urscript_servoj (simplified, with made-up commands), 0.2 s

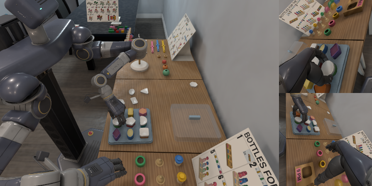R joints 84 81 -62 93 111 -94 -47, 400 -361 212, 0 0 -100, 50 86 0, 96, tips 15 -12 123, 21 106 124, 4 106 125, -13 107 122, -28 104 102. L joints 15 85 -111 129 34 -79 96, 313 -19 52, 2 -1 -100, -87 49 -2, 46, tips 15 -16 124, 23 -77 125, 6 -77 125, -10 -43 56, -22 -42 51. Torso joints 474. Camera 564 -514 759, -17 71 -68, 97 22 -2
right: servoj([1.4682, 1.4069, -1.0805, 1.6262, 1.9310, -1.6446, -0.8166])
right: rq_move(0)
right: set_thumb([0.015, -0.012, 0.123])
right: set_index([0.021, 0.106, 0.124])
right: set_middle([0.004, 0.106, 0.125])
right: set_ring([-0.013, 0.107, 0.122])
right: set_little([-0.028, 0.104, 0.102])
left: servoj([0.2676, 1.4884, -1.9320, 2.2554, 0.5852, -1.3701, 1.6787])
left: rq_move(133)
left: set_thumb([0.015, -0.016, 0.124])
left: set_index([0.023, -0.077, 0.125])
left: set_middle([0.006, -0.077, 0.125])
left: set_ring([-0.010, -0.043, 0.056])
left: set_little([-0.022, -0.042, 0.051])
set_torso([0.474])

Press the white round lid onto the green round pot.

left: servoj([0.2650, 1.4846, -1.9358, 2.2535, 0.5807, -1.3723, 1.6809])
left: rq_move(172)
left: set_thumb([0.016, -0.033, 0.121])
left: set_index([0.022, -0.069, 0.124])
left: set_middle([0.006, -0.070, 0.123])
